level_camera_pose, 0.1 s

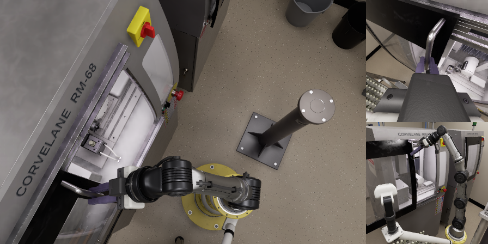R -189 752 1, -77 63 -13, -7 12 99, 12. Camera 1236, 1 98 22, 100 -1 0
R453688250423563487493512599012

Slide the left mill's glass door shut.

R454688252423563488494512599008
